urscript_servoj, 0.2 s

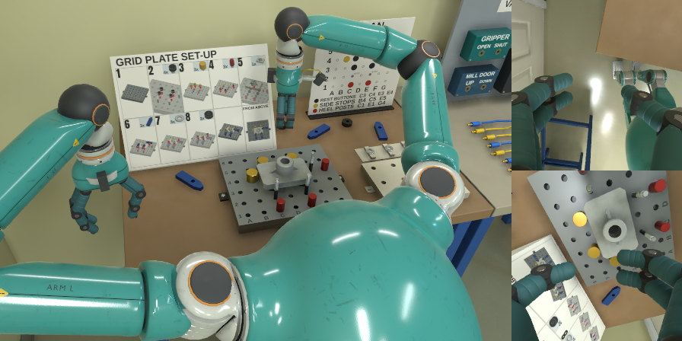R joints 132 68 -72 102 -65 103 101, 463 -154 189, -1 -1 -100, -84 55 0, 40, tips 0 -30 130, 12 27 131, -12 27 130. L joints 136 104 -73 128 -56 105 -37, 339 299 188, 0 0 -100, -10 -99 0, 54, tips 0 36 145, 12 -34 146, -12 -35 146. Torso joints 380. Base. Camera -269 360 787, 65 -39 -65, -49 -87 3
servoj([2.3036, 1.1843, -1.2608, 1.7844, -1.1325, 1.8021, 1.7611]) # right
rq_move(174) # right
set_thumb([0.000, -0.030, 0.130]) # right
set_index([0.012, 0.027, 0.131]) # right
set_middle([-0.012, 0.027, 0.130]) # right
servoj([2.3749, 1.8171, -1.2817, 2.2313, -0.9724, 1.8259, -0.6535]) # left
rq_move(147) # left
set_thumb([0.000, 0.036, 0.145]) # left
set_index([0.012, -0.034, 0.146]) # left
set_middle([-0.012, -0.035, 0.146]) # left
set_torso([0.380])
set_base([0.000, 0.000, 0.0000])

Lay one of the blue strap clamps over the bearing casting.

servoj([2.3342, 1.0281, -1.2880, 1.6601, -1.1619, 1.7810, 1.9192]) # right
rq_move(166) # right
set_thumb([0.000, -0.033, 0.132]) # right
servoj([2.3749, 1.8186, -1.2815, 2.2316, -0.9717, 1.8256, -0.6545]) # left
rq_move(146) # left
set_thumb([0.000, 0.037, 0.145]) # left
set_middle([-0.012, -0.036, 0.146]) # left
